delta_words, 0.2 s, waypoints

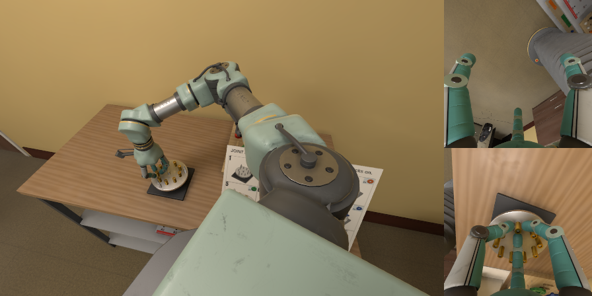R -246 595 413, 0 100 0, 37 0 93, 16, tips 0 -16 146, 14 8 146, -14 8 147. L -426 245 -158, 0 100 0, 53 0 85, 142, tips 0 82 147, 71 -41 147, -71 -41 147. Base. Head -58 48. Camera 673, 0 74 67, 100 0 0

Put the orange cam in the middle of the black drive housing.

R right 10 up 20 open 1t500499500i500499500m500501500 L right 0 tipaway 0 B500500500 E500500
